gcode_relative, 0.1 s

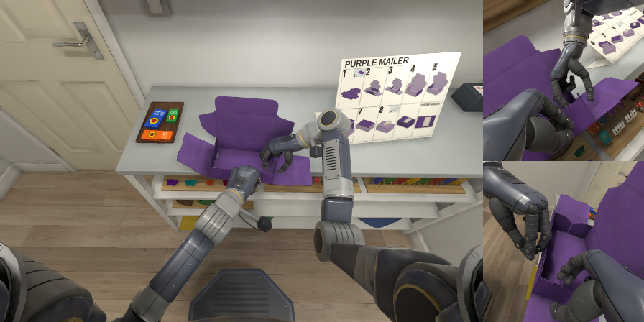R 481 -109 836, -21 14 -97, 36 93 6, 36, tips 15 21 124, 24 72 126, 6 72 125, -10 40 66, -21 39 60. L 417 -44 846, 40 -28 -87, -84 28 -47, 0, tips 15 -40 125, 24 -51 126, 6 -51 125, -10 -41 66, -22 -39 59. Base. Head 0 55. Camera 103 0 1415, 57 0 -82, 0 -100 0

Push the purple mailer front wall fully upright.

T1 G91 G1 X0.0 Y0.0 Z0.0 A0.0 B0.0 C0.0 S25.1
T2 M100 (thumb) 1.5 -12.8 -5.9
T2 M100 (index) -1.6 6.0 -2.5
T2 M100 (middle) -0.5 6.2 -3.2
T2 M100 (ring) 0.0 0.0 -1.9
T2 M100 (little) 0.3 0.0 -2.0
